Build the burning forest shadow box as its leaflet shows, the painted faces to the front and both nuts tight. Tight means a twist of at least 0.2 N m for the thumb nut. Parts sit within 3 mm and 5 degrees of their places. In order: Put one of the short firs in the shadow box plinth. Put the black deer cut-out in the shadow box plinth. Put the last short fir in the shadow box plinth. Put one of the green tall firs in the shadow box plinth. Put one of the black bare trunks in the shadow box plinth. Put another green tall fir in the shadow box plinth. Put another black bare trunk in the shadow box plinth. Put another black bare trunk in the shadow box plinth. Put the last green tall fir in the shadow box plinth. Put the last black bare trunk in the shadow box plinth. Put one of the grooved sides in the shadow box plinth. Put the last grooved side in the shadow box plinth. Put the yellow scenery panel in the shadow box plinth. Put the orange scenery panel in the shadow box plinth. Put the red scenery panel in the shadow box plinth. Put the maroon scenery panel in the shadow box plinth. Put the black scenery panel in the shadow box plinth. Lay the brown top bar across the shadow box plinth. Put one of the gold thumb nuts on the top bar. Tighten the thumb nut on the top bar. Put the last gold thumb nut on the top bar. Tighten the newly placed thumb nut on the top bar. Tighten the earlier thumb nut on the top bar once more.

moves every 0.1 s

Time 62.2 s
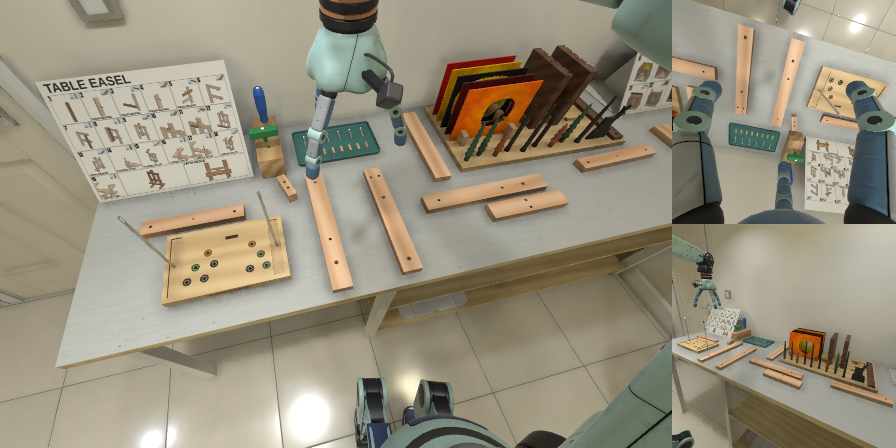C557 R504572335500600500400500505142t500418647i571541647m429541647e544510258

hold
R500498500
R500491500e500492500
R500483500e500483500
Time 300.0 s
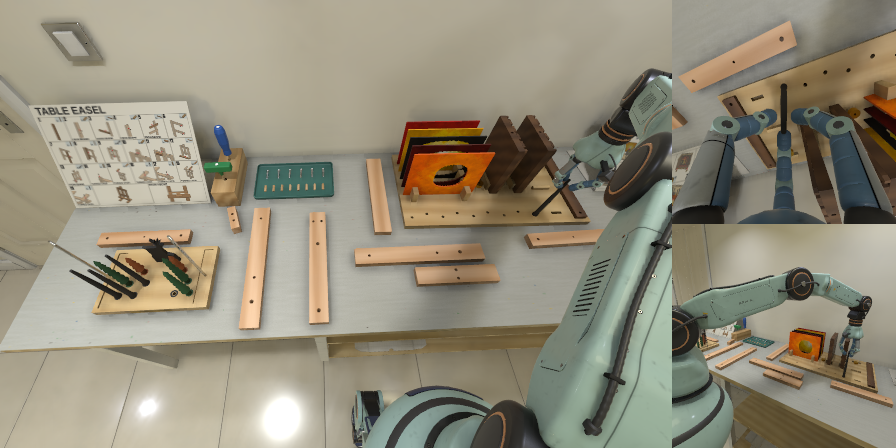C557 R653645375500600500433500575020t500482647i516509646m484509646e603566306

Rt500505500i496498500m503498500
Ri497499501m503498501
Rt500505500i496498500m503498500
Rt500505500i496498500m504498500
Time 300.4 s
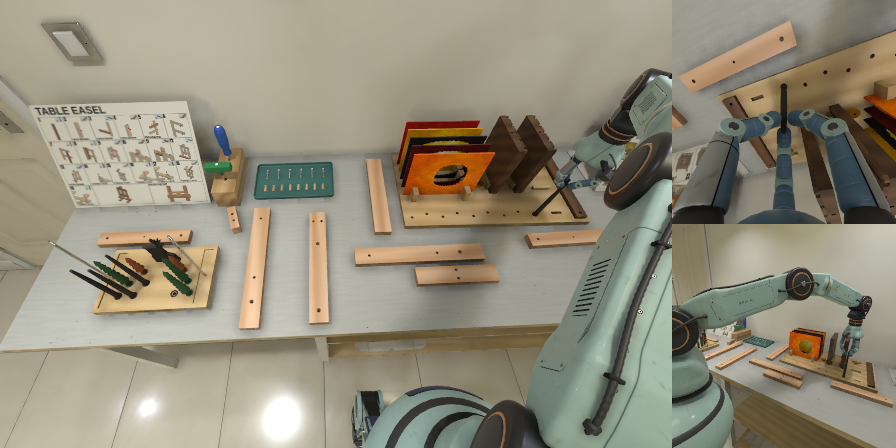C557 R653645375500600500433500575009t500488647i511506647m488507647e603566306

Rt500505500i495497500m504497500
Rt500505500i496497500m504498500
Rt500502500i499499500m501499500
Rt500506496i491495494m508495494
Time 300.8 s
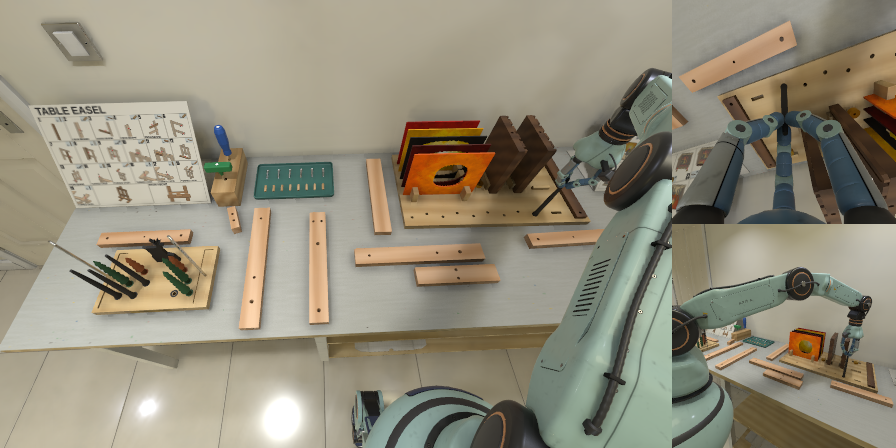C557 R653644375500600500433500575004t500492647i509505648m490506647e603566306

Rt500512492i484491488m516491489
Rt500515490i480488485m520489486
Ri481489486
Rt500514492
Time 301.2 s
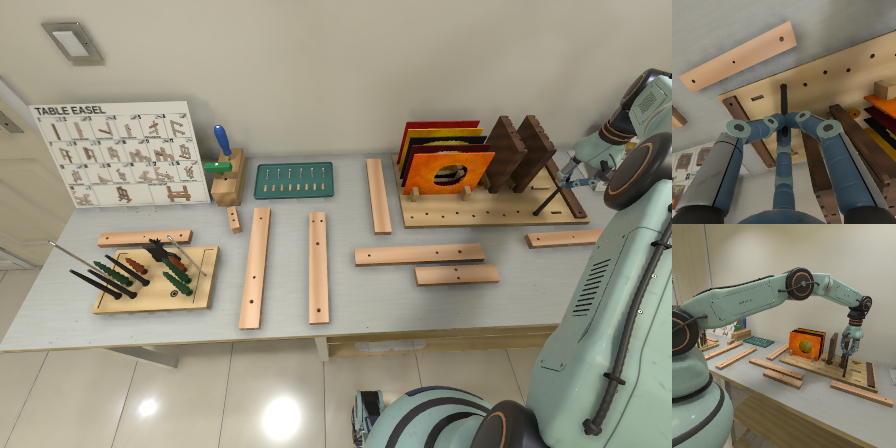C557 R653645375500600500433500575001t500493645i508504646m491505646e603566306

R499498500i481490487
R499496500
R500494500
R500492500
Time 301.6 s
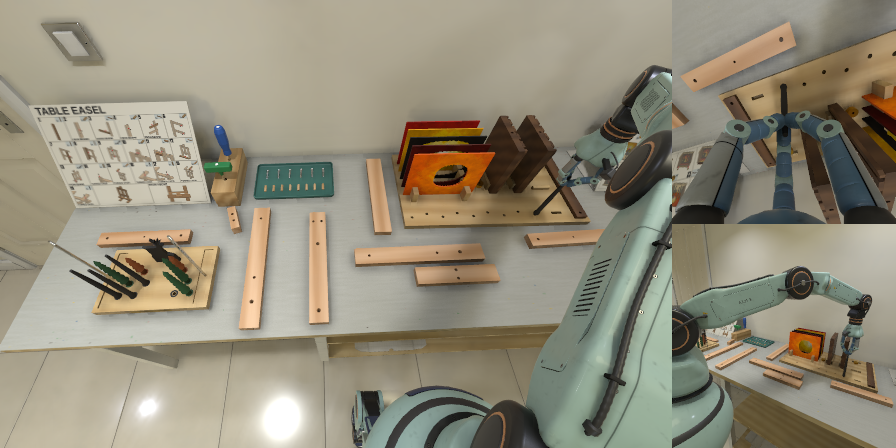C557 R653643375500600500433500575001t500493646i507504646m491505646e602566305

R500490500
R500489500
R500490500
R500492501
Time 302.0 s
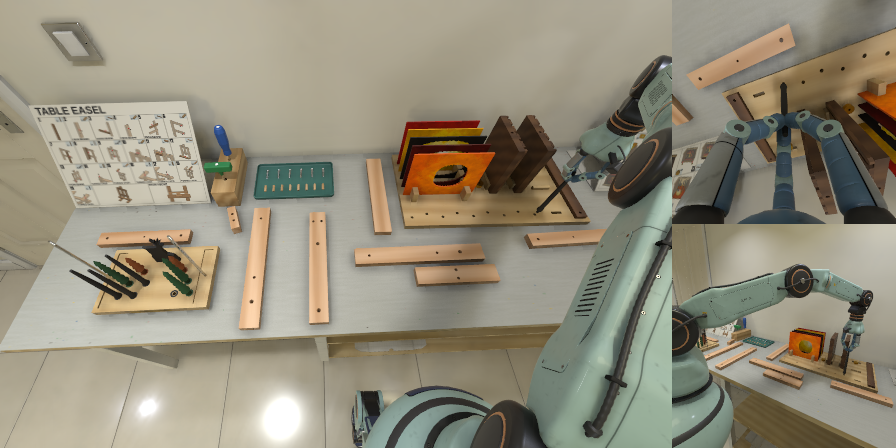C557 R653638375500600500433500575001t500493646i507504646m491505646e602564305

R501494501
R500496500
hold
hold
hold
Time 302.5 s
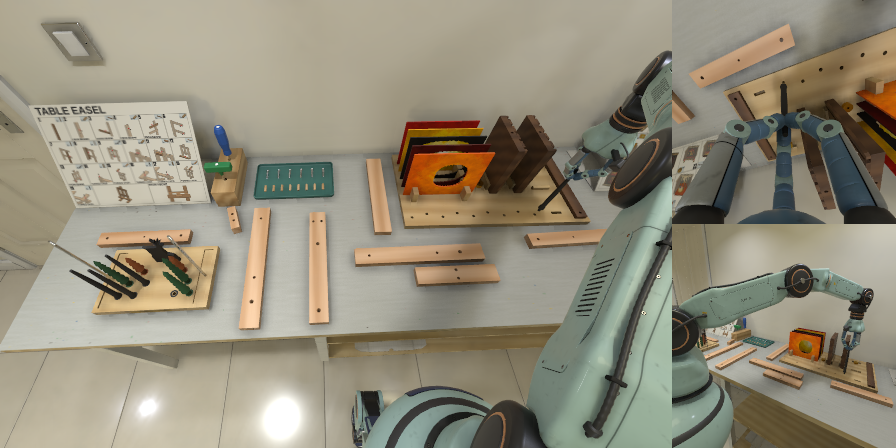C557 R653637375500600500433500575001t500493646i507504646m491505646e602564305

hold
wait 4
R498499494
R496496488
R492492481
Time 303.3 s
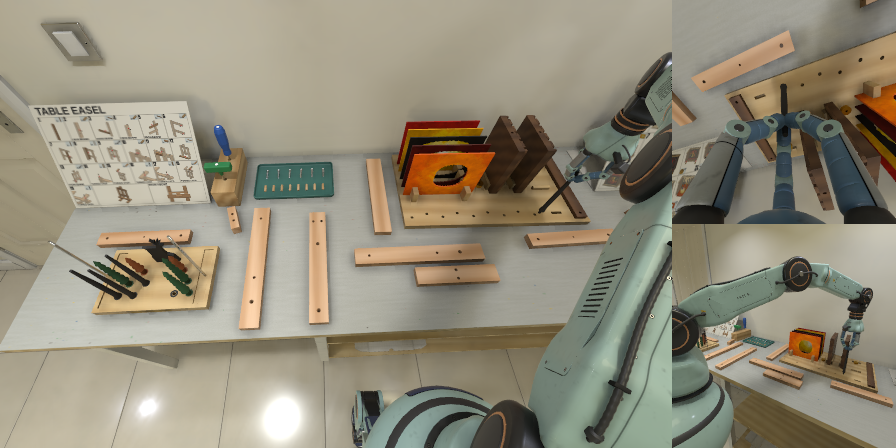C557 R651636372500600500433500575001t500493646i507504646m491505646e601560303

R487490476
R478491470
R470494467
R464496465
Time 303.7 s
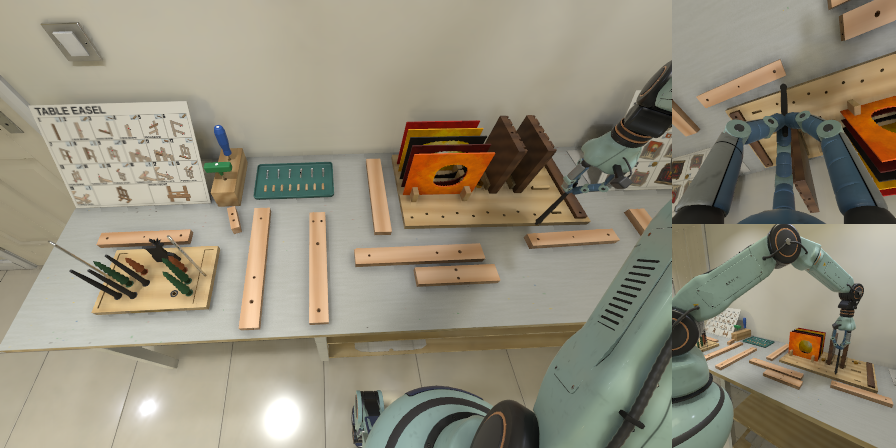C557 R641633359500600501433500575001t500493645i507504646m491505646e593541295

R460498464
R456498467
R454497470
R452497474499499500500
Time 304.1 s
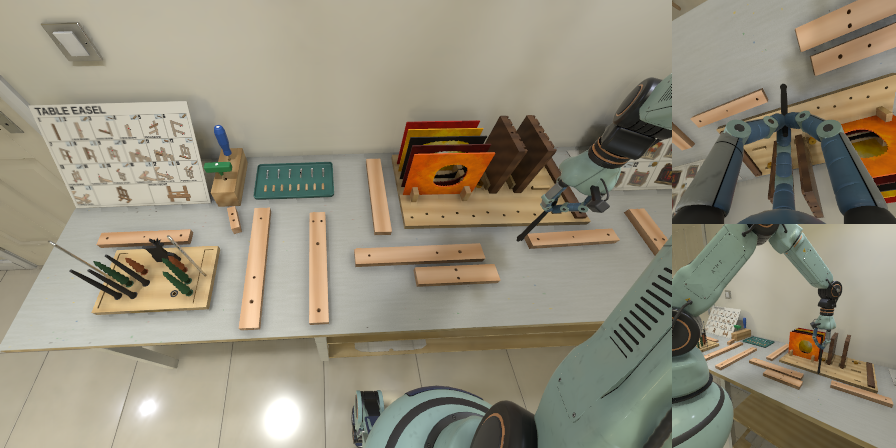C557 R624632346501600501433500575001t500493645i507504646m491505646e581525284

R451498478
R449499480499498501500
R448499481
R449499482500498501500
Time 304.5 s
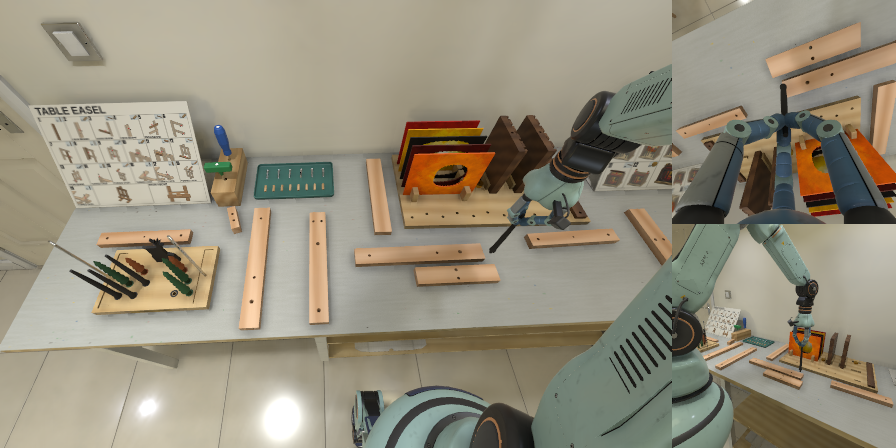C557 R602631337501600500432500573001t500493645i508504646m491505646e570516275

R449500483500498501500
R450501484499498501500
R450501484499498501500t500513493i480491487m520490487
R449501484500498501500
